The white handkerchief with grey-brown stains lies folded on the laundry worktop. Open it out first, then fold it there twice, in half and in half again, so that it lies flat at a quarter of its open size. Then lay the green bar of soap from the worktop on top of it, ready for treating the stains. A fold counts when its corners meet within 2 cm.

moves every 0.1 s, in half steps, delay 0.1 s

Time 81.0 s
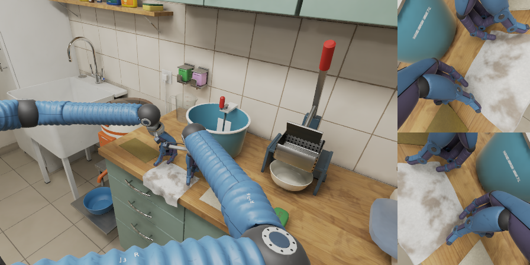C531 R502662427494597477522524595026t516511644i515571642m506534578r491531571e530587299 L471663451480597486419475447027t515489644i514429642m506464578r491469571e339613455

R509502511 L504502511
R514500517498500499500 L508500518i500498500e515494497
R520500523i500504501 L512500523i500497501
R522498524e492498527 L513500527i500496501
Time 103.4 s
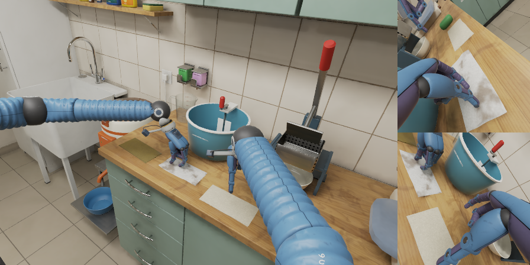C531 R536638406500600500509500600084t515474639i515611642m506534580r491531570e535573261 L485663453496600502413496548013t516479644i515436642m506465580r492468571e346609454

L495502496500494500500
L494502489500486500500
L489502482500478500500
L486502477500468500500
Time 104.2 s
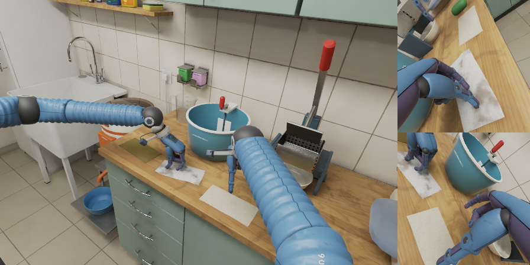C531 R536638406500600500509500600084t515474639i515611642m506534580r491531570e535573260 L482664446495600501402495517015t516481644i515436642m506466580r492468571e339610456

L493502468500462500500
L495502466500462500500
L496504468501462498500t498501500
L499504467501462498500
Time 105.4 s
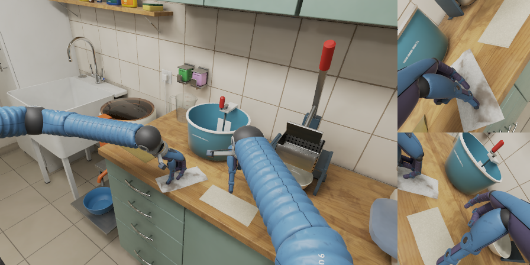C531 R536638406500600500509500600084t515474639i515611642m506534580r491531570e535573261 L485664427497600497421496438015t515481645i515437642m506466580r492468571e347618450

L517502475500462500500
L518502476500462500500
L518504479502466501500
L514502483502474501500
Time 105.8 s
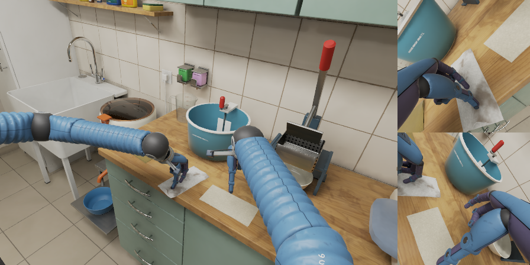C531 R536638406500600500509500600084t515474639i515611642m506534580r491531570e535573261 L489665422498600496441496419015t515481644i515436642m506466580r492468571e357621445

L508502491500484500500
L501502496500492500500
hold
Li500499501
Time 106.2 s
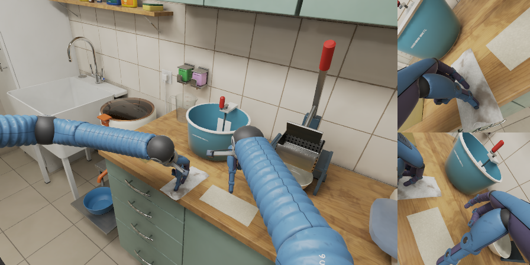C531 R536638406500600500509500600084t515474639i515611642m506534580r491531570e535573261 L491665421498600496450496413015t515481644i515436642m506466580r492468571e362622441

L498502499
L497486497t497505500i500494501
L495466496503500500500t497506499
L491460489511502494500t498505500i500496500
L480474477522506484500t499502500i500501499
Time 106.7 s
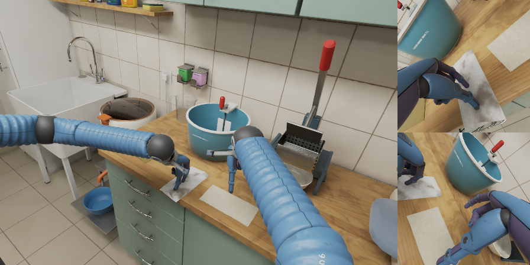C531 R536638406500600500509500600084t515474639i515611642m506534580r491531570e535573261 L491662420498600497450497413019t515483645i515431643m506467580r492468571e362621442

L472488471528508480500t500501500
L471492469531508479500e478502510
L472494468532508478500e482500508
L472496468532508478500e483502507
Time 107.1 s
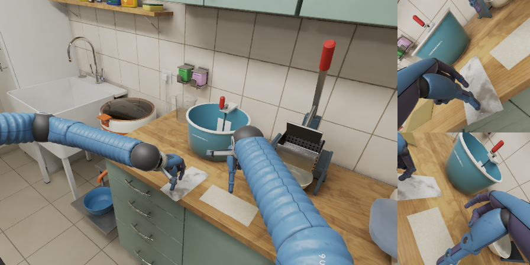C531 R536638406500600500509500600084t515474639i515611642m506534580r491531570e535573261 L487658416512598516447520417020t516484645i515432642m506466580r492468571e357621444

L472496468531506479500e486506504
L472494468531506479500t499501499m500499501e490506502
L471496469532508478500e490506502
L471498469532508478500e492508501
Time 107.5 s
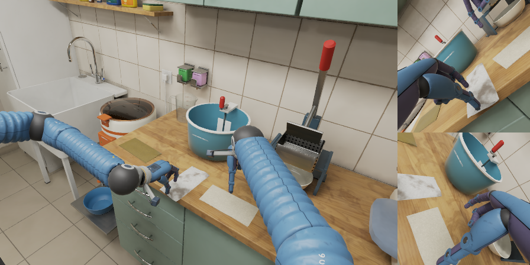C531 R536638406500600500509500600084t515474639i515611642m506534580r491531570e535573261 L483657411528588537449547428020t517484644i515432642m506466580r492468571e353621446

L473500474531506477500e496508499
L477504475531506477500e501508496
L481514479531504477500e505514491
L486522485531502477500e510520485
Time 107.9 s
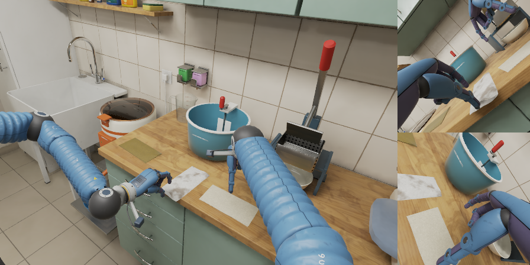C531 R536638406500600500509500600084t515474639i515611642m506534580r491531570e535573261 L478656406545571554455570445018t517482644i515432642m506466580r492468571e352622446

L488530490531500477500e511526481
L489532491529500475500e500550473
L489530491531500474500e493562468
L488532490531500474500e487572463
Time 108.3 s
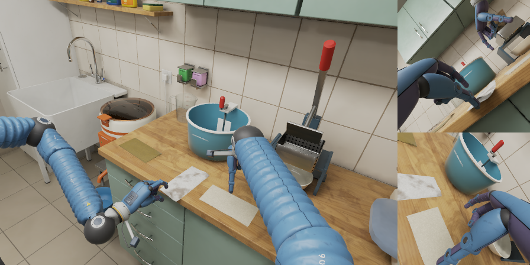C531 R536638406500600500509500600084t515474639i515611642m506534580r491531570e535573261 L477661404556548567469588463018t517482644i515432642m506466580r492468571e352628443

L500528503529500475500e482576460
L519526524527500478500e480574459
L527518536519500485500e482560463
L525506535509500492500m500500501e490536475
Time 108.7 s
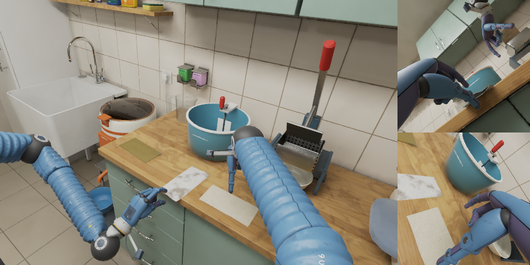C531 R536638406500600500509500600084t515474639i515611642m506534580r491531570e535573261 L478666405562522575486597483018t517482644i515432642m506466580r492468571e348643435

L516498524
L506496511
hold
Lt498503499
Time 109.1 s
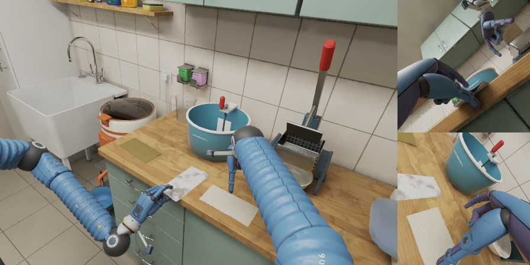C531 R536638406500600500509500600084t515474639i515611642m506534580r491531570e535573261 L482667411563517576489599487018t517482644i515432642m506466580r492468571e346648433

Lt498504499
Lt498497500i500503500
Lt498495500i500505500
Li500505500
Lt499495500i500505500
